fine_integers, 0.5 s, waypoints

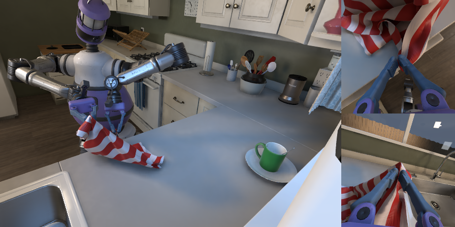R 603 271 1133, 75 66 2, 66 -75 0, 3. L 430 281 974, 48 20 -86, 39 -92 0, 2. Camera 1100 587 1471, -87 -9 -49, -14 99 7
60326,27064,113298,-17821,-6727,-18165,319,42958,28068,97367,-28723,-5749,-7974,206

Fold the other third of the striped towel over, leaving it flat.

60307,27474,113172,-19715,-7936,-16078,570,41410,23508,97108,-29643,-1650,-9382,398
